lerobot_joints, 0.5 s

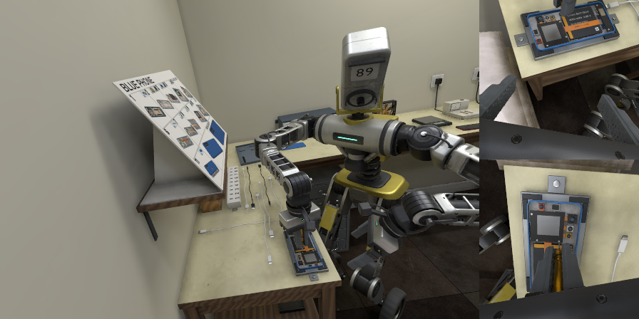R joints 93 -2 -94 65 -85 88 -4, 481 63 61, 0 0 -100, 94 -34 0, 9. L joints 50 71 -51 122 94 -61 -23, 406 189 68, 25 -56 -79, -92 -40 0, 107. Torso joints 329. Base. Camera 899 425 612, -51 -75 -41, -77 62 -17
{"right_j1.pos": 93.3, "right_j2.pos": -1.7, "right_j3.pos": -93.8, "right_j4.pos": 64.7, "right_j5.pos": -85.2, "right_j6.pos": 87.7, "right_j7.pos": -4.1, "right_grip.pos": 8, "left_j1.pos": 50.2, "left_j2.pos": 71.4, "left_j3.pos": -51.2, "left_j4.pos": 122.2, "left_j5.pos": 94.3, "left_j6.pos": -61.2, "left_j7.pos": -23.4, "left_grip.pos": 98, "t1.pos": 329.4, "forward.pos": 0.0, "left.pos": 0.0, "turn_left.pos": 0.0}

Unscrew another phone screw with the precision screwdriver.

{"right_j1.pos": 94.1, "right_j2.pos": -1.7, "right_j3.pos": -95.3, "right_j4.pos": 64.9, "right_j5.pos": -84.1, "right_j6.pos": 86.7, "right_j7.pos": 57.0, "right_grip.pos": 0, "left_j1.pos": 49.9, "left_j2.pos": 71.4, "left_j3.pos": -51.3, "left_j4.pos": 122.2, "left_j5.pos": 94.1, "left_j6.pos": -60.9, "left_j7.pos": -23.5, "left_grip.pos": 98, "t1.pos": 330.9, "forward.pos": -0.1, "left.pos": 0.0, "turn_left.pos": 0.0}
